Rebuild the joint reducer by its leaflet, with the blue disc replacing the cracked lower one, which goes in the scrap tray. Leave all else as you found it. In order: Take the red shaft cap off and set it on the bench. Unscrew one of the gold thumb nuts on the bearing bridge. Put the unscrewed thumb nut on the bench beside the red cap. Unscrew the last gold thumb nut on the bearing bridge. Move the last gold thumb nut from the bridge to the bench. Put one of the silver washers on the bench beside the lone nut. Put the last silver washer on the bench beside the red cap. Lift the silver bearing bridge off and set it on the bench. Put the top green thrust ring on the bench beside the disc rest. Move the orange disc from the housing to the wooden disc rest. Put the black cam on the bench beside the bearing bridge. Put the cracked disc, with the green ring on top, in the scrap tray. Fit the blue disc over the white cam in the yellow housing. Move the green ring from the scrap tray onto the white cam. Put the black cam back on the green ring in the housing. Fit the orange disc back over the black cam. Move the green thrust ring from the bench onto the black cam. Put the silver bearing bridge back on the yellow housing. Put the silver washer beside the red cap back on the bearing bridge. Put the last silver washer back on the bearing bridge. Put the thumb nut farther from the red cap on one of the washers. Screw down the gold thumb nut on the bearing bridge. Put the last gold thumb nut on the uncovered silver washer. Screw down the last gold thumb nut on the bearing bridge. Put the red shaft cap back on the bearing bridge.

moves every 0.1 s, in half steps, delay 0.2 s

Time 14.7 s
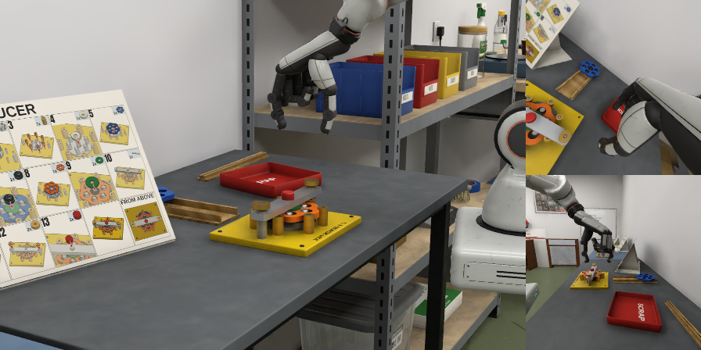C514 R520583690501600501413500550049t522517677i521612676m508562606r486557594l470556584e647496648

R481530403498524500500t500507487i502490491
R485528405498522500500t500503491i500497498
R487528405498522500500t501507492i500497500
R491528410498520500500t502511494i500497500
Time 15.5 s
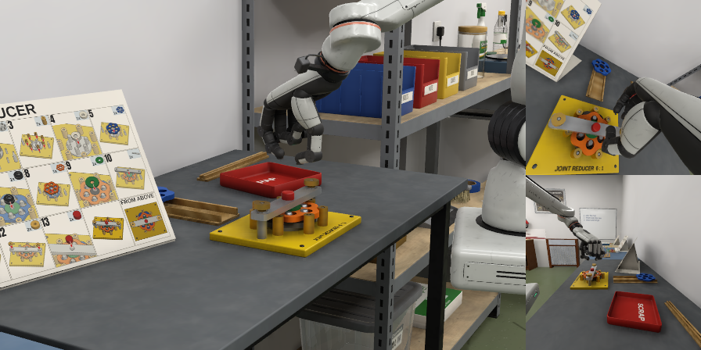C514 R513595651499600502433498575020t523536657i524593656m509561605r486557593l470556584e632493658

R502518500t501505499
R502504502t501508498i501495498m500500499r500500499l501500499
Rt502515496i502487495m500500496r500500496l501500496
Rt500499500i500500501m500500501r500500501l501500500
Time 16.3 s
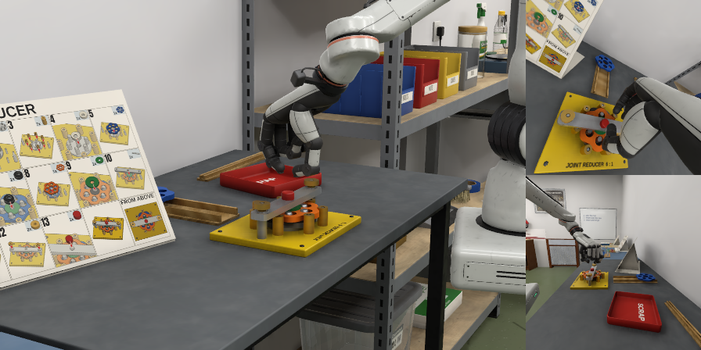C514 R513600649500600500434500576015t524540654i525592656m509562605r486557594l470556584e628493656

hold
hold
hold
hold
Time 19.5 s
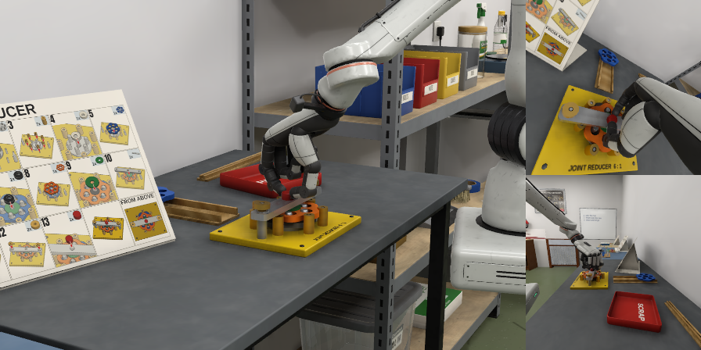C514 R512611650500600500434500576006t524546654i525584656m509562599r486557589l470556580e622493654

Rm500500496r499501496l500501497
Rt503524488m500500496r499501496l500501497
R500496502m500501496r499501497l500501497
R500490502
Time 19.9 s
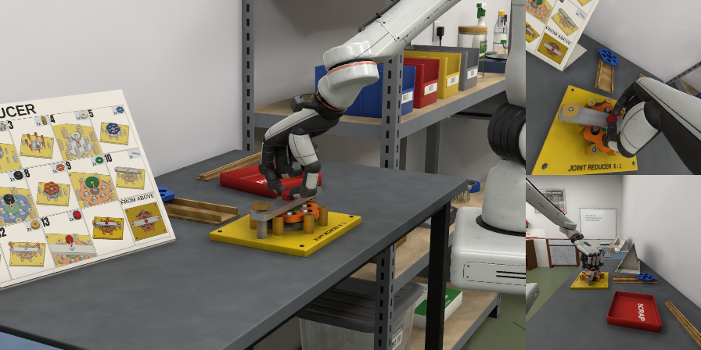C514 R512611650500600500435500576005t525546654i526584656m509562594r486558584l470558576e622493654

R500482500m500502498r500502498l500501498
R500478500
R502482502
R502484502i505476485r499502499
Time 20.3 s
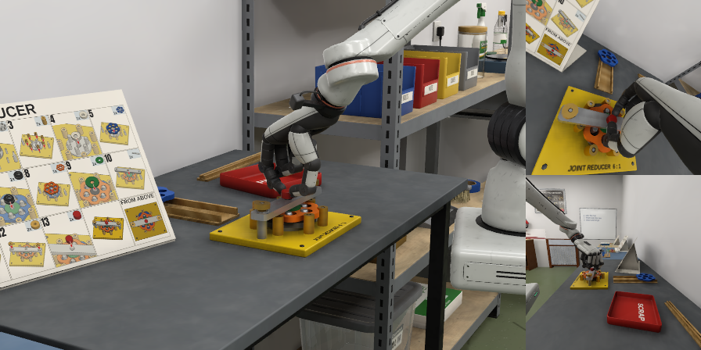C514 R512609650500600500435500576006t524546654i526584657m509563590r486559580l469559573e623493655

R500486502
hold
hold
hold
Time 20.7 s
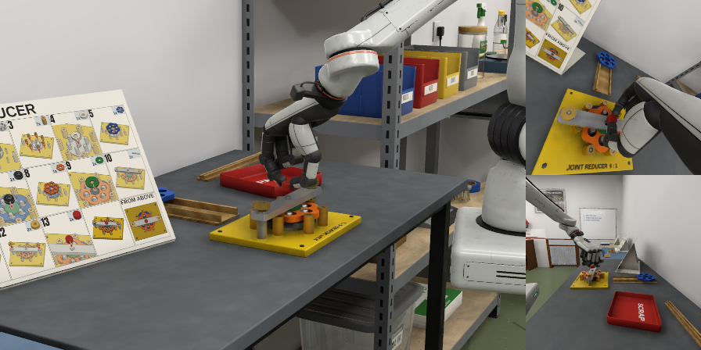C514 R512606650500600500434500575007t524546654i525584656m509564589r485561579l469559572e625493655

R505496520
R509494543
R515490569
R516488587
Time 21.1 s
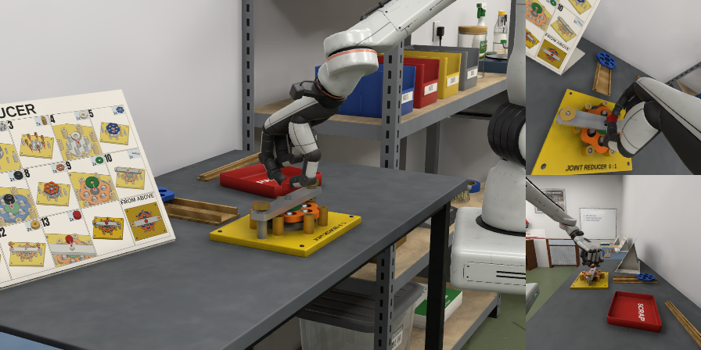C514 R512606651500600500434500576007t524546654i525584656m509564589r485561579l469559572e625493656

R519490597
R519494599
R521498601
R519502599
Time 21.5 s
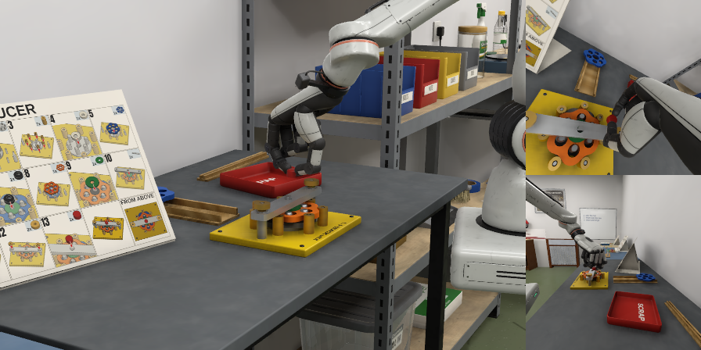C514 R516604669500600499434501575007t524546654i525584656m509564589r485561579l469559572e633493656

R516510587
R515522573
R512540547
R506556522
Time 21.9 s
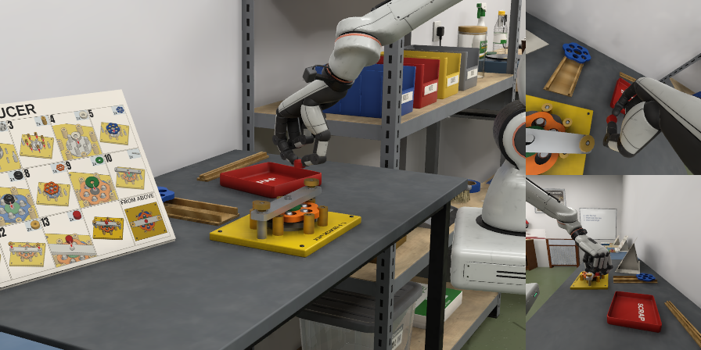C514 R520605689500600498434501575007t524546654i525584656m509564589r485561579l469559572e636493654

R502562506
R500558502
R502554500
R502550498
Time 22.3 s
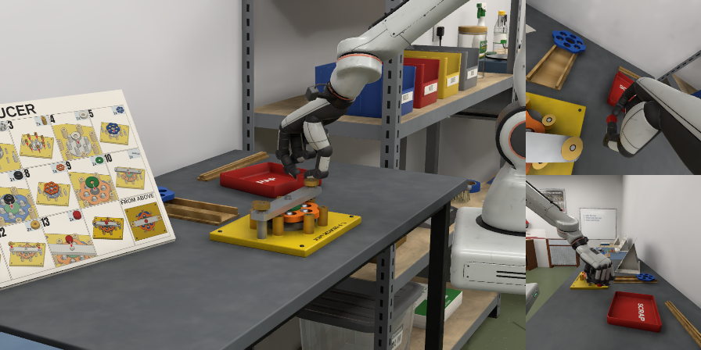C514 R521616696500600499434501575007t524546654i525584656m509564589r485561579l469559572e629493655

R500536498
R500522498
R502508500
R502502500
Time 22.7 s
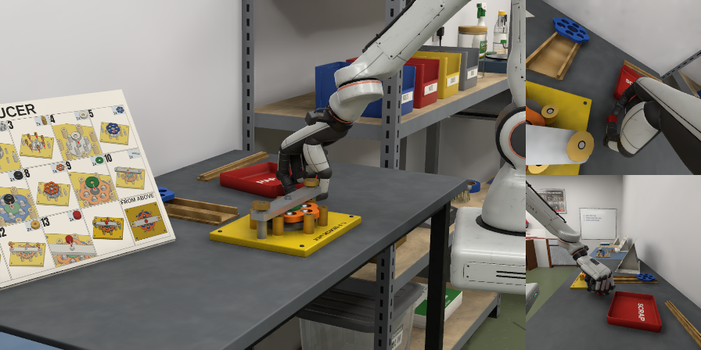C514 R521626696500600500434501575007t524546654i525584656m509564589r485561579l469559572e621493657

hold
hold
R500500502t501513495i502487494
R500496502t501500500i500499500
R502492500t500499500i500501500
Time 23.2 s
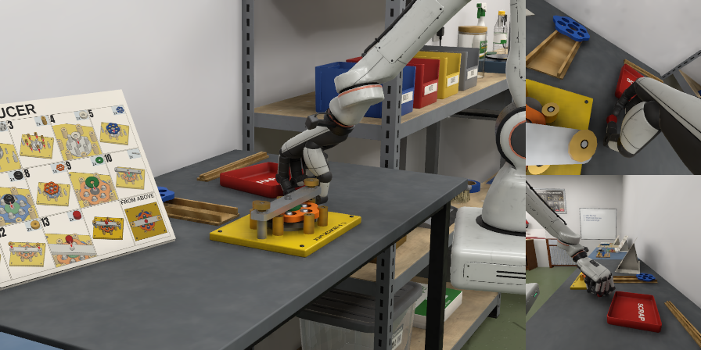C514 R521627696500600500434500576007t524546654i525584656m509564589r485561579l469559572e620493657

R502488500t500498500i500502500
R500482500t500498499i500502499
R500480500t500497500i500503500
R500484500t500493500i499509500m500498507r500499502l500499502
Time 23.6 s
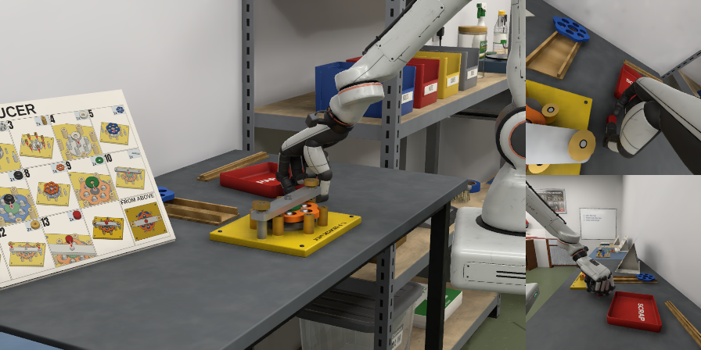C514 R521626696500600500434500575009t525544654i525585657m509564589r485561579l469559572e622493656

R500490500t500496501m500497510r500497509l501497507
R500494502m500498510r500498506l501498505
Rm500500508l501498507
Rm500501506r501497505l501499506
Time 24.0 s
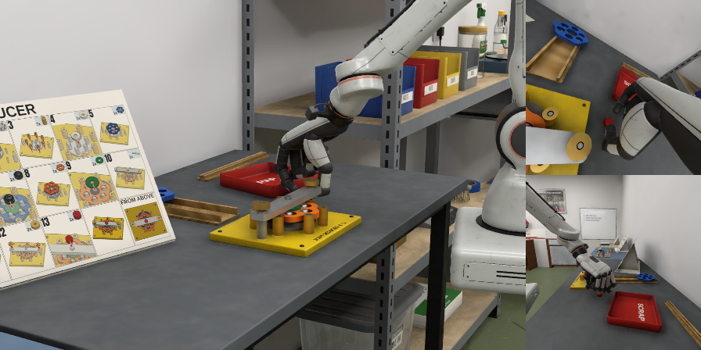C514 R521623696500600500434500575018t524538654i524594657m509562596r485559583l469558575e624493656

Rl501499506
Rr500499504l501500503
Rr500501502
R502488500t499495500i499505500r500501502
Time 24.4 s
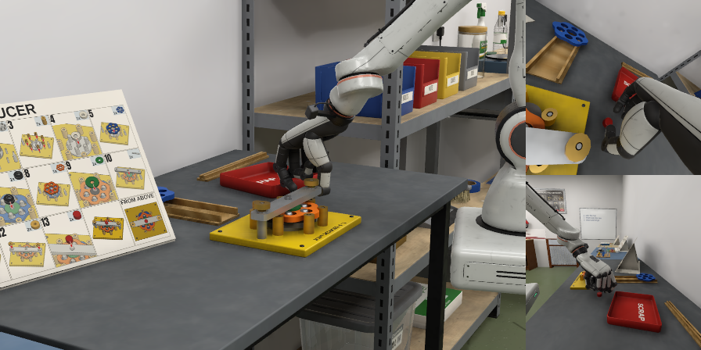C514 R521622696500600500434500575019t524538655i524595657m509562605r486556590l470555583e624493656

R502468500t495490507i497511507r500501502
R500446500t495487515i497515518
R500436500t499488518i499514519
R502430494500502500500t502490513i500507511
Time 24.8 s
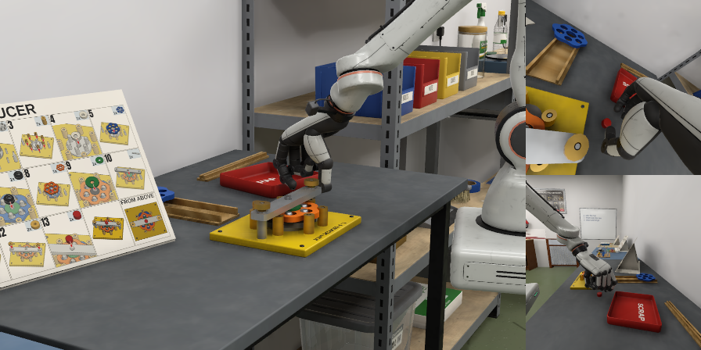C514 R521619696500600500435500576027t523533657i523601659m509562605r486557593l470556584e627493655

R505432486500504498500t501495506
R511440465500512498500t500498502
R520452438500520498500t502500500
R526464420500528498500t500499500
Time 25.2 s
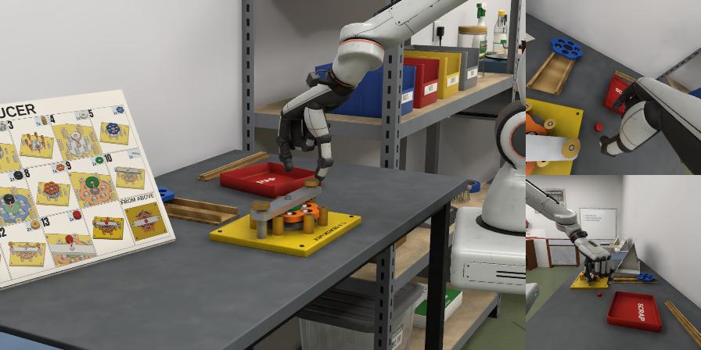C514 R522605694500600500436499577048t522519676i521615678m509562605r486557593l470556584e637493653

R528472412500532498500
R526480416498530498500
R521488432498526498500
R515504455498518496500
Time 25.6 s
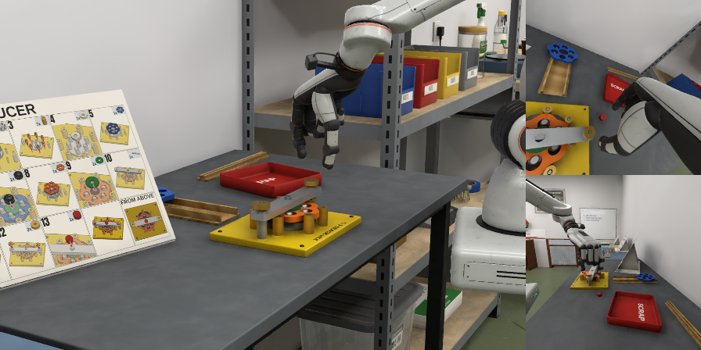C514 R527596678499600501452498588049t522518677i521615678m509562605r486557594l470556584e644494657

R506522477
R502528494
R502516500
hold
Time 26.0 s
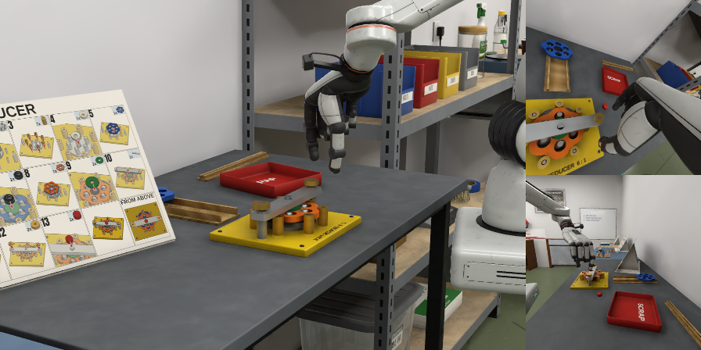C514 R530596668499600501465498594049t521518677i521615678m509562605r486557594l470556584e640494659

R500498500498500500500
hold
hold
hold
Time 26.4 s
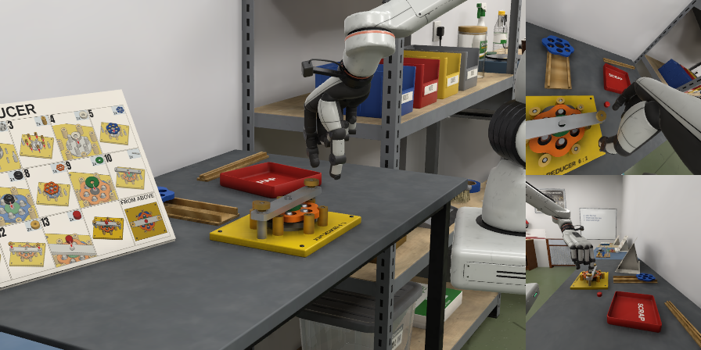C514 R530598668500600500465500594049t521518677i521615678m509562605r486557594l470556584e639494659

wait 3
R502514502
R504528502
R504532500
R502528496
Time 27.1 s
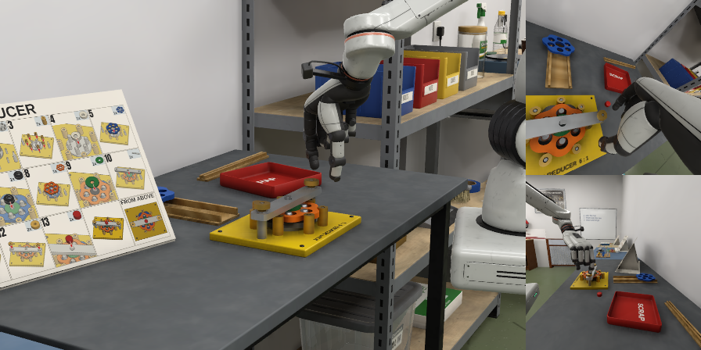C514 R530600668500600500465500594049t521518677i521615678m509562605r486557594l470556584e639494659

R498516476
R495504456
R481500455
R465500462
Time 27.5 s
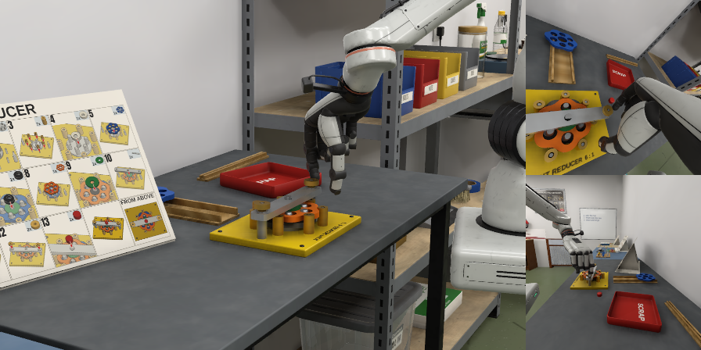C514 R530605664500600500465500594049t521518677i521615678m509562605r486557594l470556584e636493658

R461498463i504487500
R473498458i505479501
R501500464i502477500
R520498478i500490500
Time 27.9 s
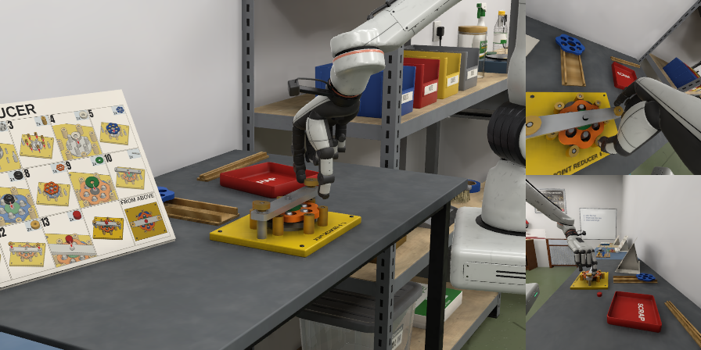C514 R523605656500600501465499594054t521518677i522624678m509562605r486557594l470556584e627493656

R523498508i499502500
R516498533i499507500
R525500538
R539500537i498511501
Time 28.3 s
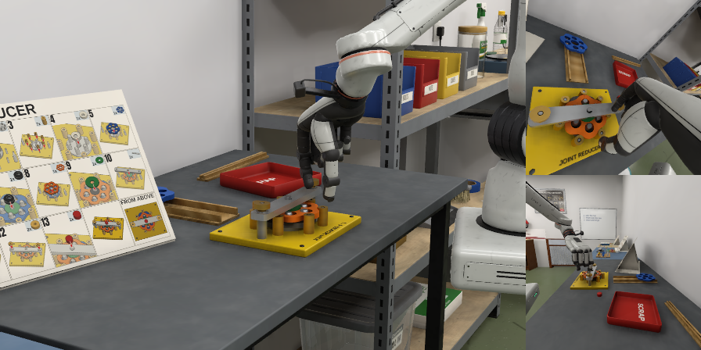C514 R526605654500600500464500593046t521518677i522608678m509562605r486557594l470556584e628493656

R539500541i497518502
R527504546i496523502
R497502540i497525501
R478500524i499507499
